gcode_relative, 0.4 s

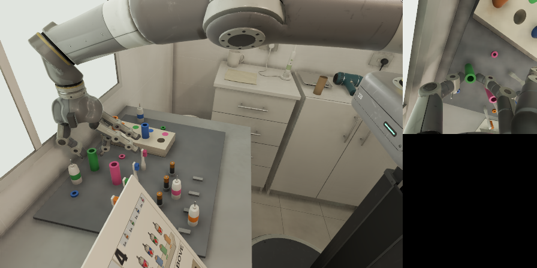R 785 13 84, -5 -2 -100, -92 -38 5, 22, tips 0 -23 176, 30 125 157, 0 22 178, -30 124 157. Base. Camera 429 451 523, 9 -81 -58, -98 -18 10

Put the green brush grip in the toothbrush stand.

G91 G1 X0.1 Y0.1 Z2.0 A0.0 B0.0 C0.0 S3.9
M100 (thumb) 0.0 6.3 -2.9
M100 (index) 0.0 -7.2 6.5
M100 (middle) 0.0 -12.1 -4.8
M100 (ring) 0.0 -7.3 6.3
